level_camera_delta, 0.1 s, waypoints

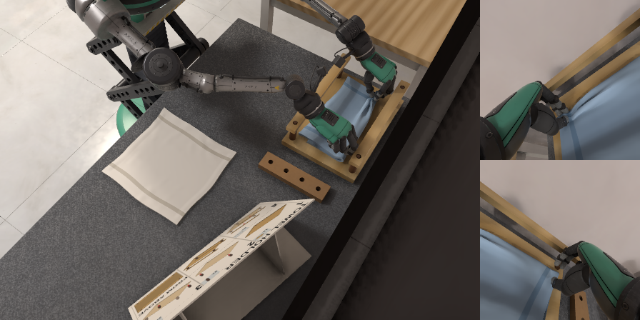R 270 1008 642, 24 96 -16, 79 -29 -55, 24, tips 15 28 124, 24 66 125, 6 67 125, -10 40 66, -21 39 60. L 406 1026 831, 16 98 -11, -80 20 56, 1, tips 16 -30 124, 24 -46 124, 6 -46 125, -10 -43 56, -22 -42 51. Base. Camera 1077, 0 86 51, 100 0 0

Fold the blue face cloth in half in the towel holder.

R498499501499500499499t500500500i500500500m500499499r500500500l500501500 L500500500500500500499t500491498i499504499m499504498r500500500l501501501 B500500500
